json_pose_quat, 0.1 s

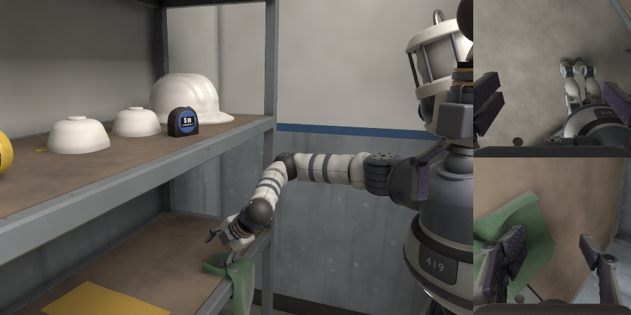R 420 -436 793, 27 -64 -72, 27 -66 70, 72. L 339 221 1134, 0 0 -100, 0 -100 0, 120. Camera 749 501 1309, -38 -90 -23, -92 39 0
{"right": {"position": [0.420, -0.436, 0.793], "rotation": [0.368, 0.909, 0.181, 0.077], "gripper": 0.072}, "left": {"position": [0.339, 0.221, 1.134], "rotation": [0.000, 1.000, 0.001, 0.000], "gripper": 0.120}}

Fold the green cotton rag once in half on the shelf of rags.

{"right": {"position": [0.404, -0.424, 0.791], "rotation": [0.367, 0.910, 0.181, 0.073]}, "left": {"position": [0.339, 0.220, 1.134]}}
